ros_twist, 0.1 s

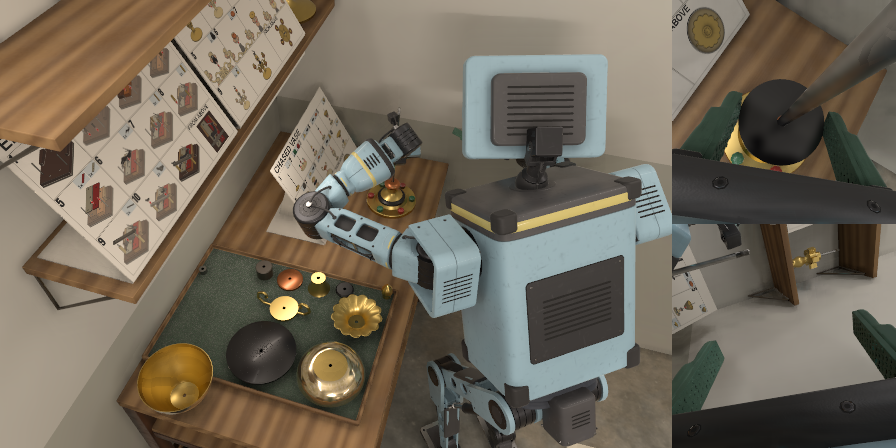R 477 -34 341, 62 70 34, -23 -25 94, 110. L 551 140 194, 60 -18 -78, -28 -96 0, 69. Base. Camera -591 700 1274, 64 -21 -74, -32 -95 -1

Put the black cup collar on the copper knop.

right_twist: {linear: {x: 0.000, y: 0.000, z: 0.000}, angular: {x: 0.00, y: 0.00, z: 0.00}}
right_gripper: {position: 0.110}
left_twist: {linear: {x: -0.001, y: -0.005, z: -0.088}, angular: {x: 0.00, y: 0.01, z: 0.09}}
left_gripper: {position: 0.059}
cmd_vel: {linear: {x: 0.000, y: 0.000}, angular: {z: 0.00}}
